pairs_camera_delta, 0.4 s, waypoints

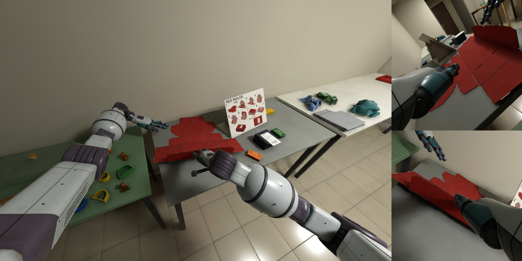R 54 208 686, 0 74 67, -14 -67 73, 32, tips 72 128 92, 38 174 124, 6 186 131. L -330 20 960, 16 71 68, -97 24 -3, 36, tips 72 -128 92, 38 -178 119, 6 -190 126. Base. Head 0 42. Camera 1515, 0 -74 -67

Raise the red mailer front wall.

R: position x=+6 y=-51 z=+12 rotation rx=+2.5 ry=-0.7 rz=-0.2 grip=-1 thumb thumb_x=+0 thumb_y=+0 thumb_z=+0 index index_x=+1 index_y=+4 index_z=-5 middle middle_x=+0 middle_y=+0 middle_z=-1 | L: position x=+3 y=+15 z=-5 rotation rx=+0.1 ry=-6.3 rz=-6.2 grip=-1 thumb thumb_x=+0 thumb_y=-1 thumb_z=+0 index index_x=+0 index_y=+1 index_z=+1 middle middle_x=+0 middle_y=+0 middle_z=+0 | base forward=+0 left=+0 turn_left=+0.0
